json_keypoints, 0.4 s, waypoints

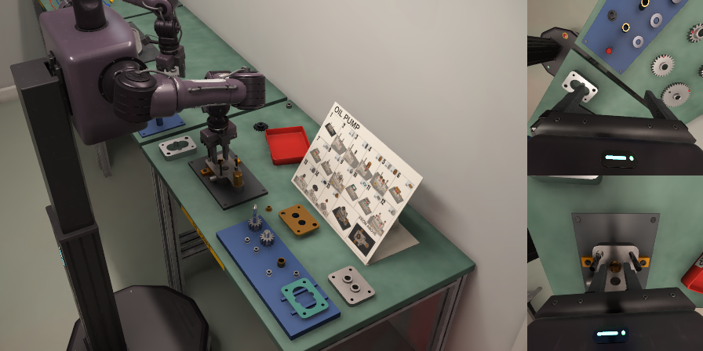R 392 42 39, 0 0 -100, 99 10 0, 31. L 370 354 171, 0 0 -100, 81 58 0, 110. Base. Camera -247 -1406 1256, 37 68 -63, 87 -49 0
{"right": {"points": [392.6, 42.4, 159.0, 367.2, 39.6, 39.0, 417.6, 44.7, 38.9]}, "left": {"points": [369.9, 353.9, 291.3, 423.1, 392.0, 171.6, 317.5, 316.1, 171.1]}, "base": [0.0, 0.0, 0.000]}

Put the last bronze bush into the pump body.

{"right": {"points": [390.7, 23.6, 214.5, 365.4, 21.6, 94.5, 415.8, 26.3, 94.5]}, "left": {"points": [370.1, 353.7, 291.3, 423.4, 392.0, 171.6, 317.8, 316.1, 171.0]}, "base": [0.1, 0.2, 0.001]}
